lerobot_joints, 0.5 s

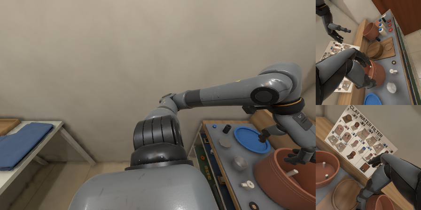R joints 92 50 -57 87 -110 89 -126, 597 -28 353, 0 0 -100, 100 0 0, 96, tips 17 -13 122, 29 106 123, 6 107 125, -18 107 121. L joints 17 63 10 141 89 -89 -11, 442 208 283, 19 9 -98, -42 91 0, 52, tips 17 -13 124, 27 -80 125, 6 -81 125, -16 -81 121. Torso joints 630. Base. Head 84 40. Camera 60 84 594, 8 76 -64, 99 -11 0
{"right_j1.pos": 92.0, "right_j2.pos": 50.4, "right_j3.pos": -57.1, "right_j4.pos": 87.4, "right_j5.pos": -110.5, "right_j6.pos": 88.8, "right_j7.pos": -125.7, "right_grip.pos": 100, "right_thumb_x.pos": 16.9, "right_thumb_y.pos": -12.6, "right_thumb_z.pos": 122.0, "right_index_x.pos": 29.1, "right_index_y.pos": 106.0, "right_index_z.pos": 123.5, "right_middle_x.pos": 5.6, "right_middle_y.pos": 106.9, "right_middle_z.pos": 124.6, "right_ring_x.pos": -18.0, "right_ring_y.pos": 106.8, "right_ring_z.pos": 121.1, "left_j1.pos": 17.4, "left_j2.pos": 63.0, "left_j3.pos": 10.0, "left_j4.pos": 141.3, "left_j5.pos": 88.8, "left_j6.pos": -88.8, "left_j7.pos": -11.3, "left_grip.pos": 54, "left_thumb_x.pos": 16.9, "left_thumb_y.pos": -12.8, "left_thumb_z.pos": 124.0, "left_index_x.pos": 26.6, "left_index_y.pos": -80.5, "left_index_z.pos": 124.9, "left_middle_x.pos": 5.6, "left_middle_y.pos": -81.2, "left_middle_z.pos": 124.7, "left_ring_x.pos": -15.7, "left_ring_y.pos": -81.3, "left_ring_z.pos": 120.9, "t1.pos": 630.0, "forward.pos": 0.0, "left.pos": 0.0, "turn_left.pos": 0.0, "pan.pos": 83.9, "tilt.pos": 40.1}

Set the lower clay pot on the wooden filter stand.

{"right_j1.pos": 92.2, "right_j2.pos": 50.1, "right_j3.pos": -57.2, "right_j4.pos": 87.1, "right_j5.pos": -110.6, "right_j6.pos": 88.9, "right_j7.pos": -125.6, "right_grip.pos": 100, "right_thumb_x.pos": 16.8, "right_thumb_y.pos": -12.6, "right_thumb_z.pos": 122.0, "right_index_x.pos": 29.1, "right_index_y.pos": 105.9, "right_index_z.pos": 123.5, "right_middle_x.pos": 5.6, "right_middle_y.pos": 106.9, "right_middle_z.pos": 124.6, "right_ring_x.pos": -18.0, "right_ring_y.pos": 106.8, "right_ring_z.pos": 121.1, "left_j1.pos": 16.8, "left_j2.pos": 62.9, "left_j3.pos": 10.7, "left_j4.pos": 141.4, "left_j5.pos": 88.9, "left_j6.pos": -89.0, "left_j7.pos": -11.5, "left_grip.pos": 54, "left_thumb_x.pos": 16.9, "left_thumb_y.pos": -13.0, "left_thumb_z.pos": 124.0, "left_index_x.pos": 26.5, "left_index_y.pos": -80.7, "left_index_z.pos": 124.9, "left_middle_x.pos": 5.6, "left_middle_y.pos": -81.3, "left_middle_z.pos": 124.8, "left_ring_x.pos": -15.7, "left_ring_y.pos": -81.1, "left_ring_z.pos": 120.9, "t1.pos": 630.0, "forward.pos": 1.3, "left.pos": -0.1, "turn_left.pos": -6.4, "pan.pos": 83.9, "tilt.pos": 40.1}
